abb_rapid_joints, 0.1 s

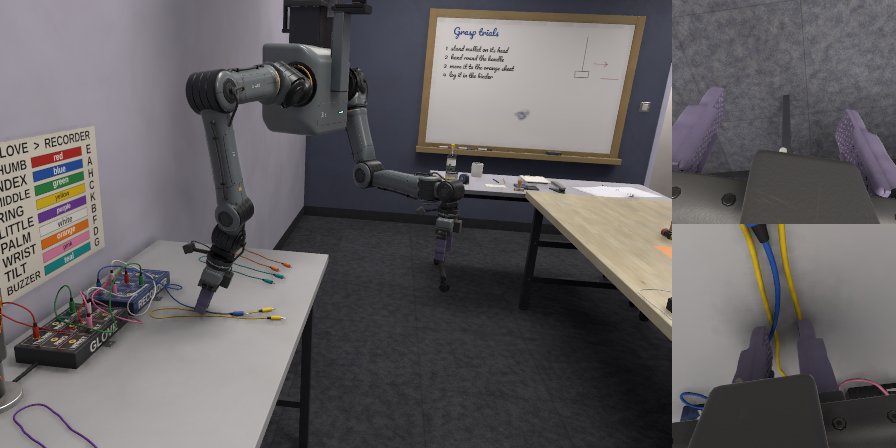R joints 150 87 128 104 -28 -17 76, -2 -574 824, -32 -14 -94, 38 -92 1, 24. L joints 16 -7 -23 80 1 -97 23, 489 49 875, 0 0 -100, 0 -100 0, 94. Torso joints 544. Base. Camera 804 -1567 1436, -38 88 -29, 91 41 5
T_ROB_R: MoveAbsJ [150.0,86.7,127.8,104.4,-27.9,-17.4,76.3], vmax, fine, tool0;
T_ROB_R: g_MoveTo 24.2;
T_ROB_L: MoveAbsJ [15.5,-6.7,-23.2,80.0,1.4,-96.8,22.6], vmax, fine, tool0;
T_ROB_L: g_MoveTo 94.0;
Set_torso [544.0];
Set_base [0.0,0.0,0.0];

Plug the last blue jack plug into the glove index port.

T_ROB_R: MoveAbsJ [150.0,86.7,127.8,104.4,-28.0,-17.5,76.3], vmax, fine, tool0;
T_ROB_R: g_MoveTo 31.6;
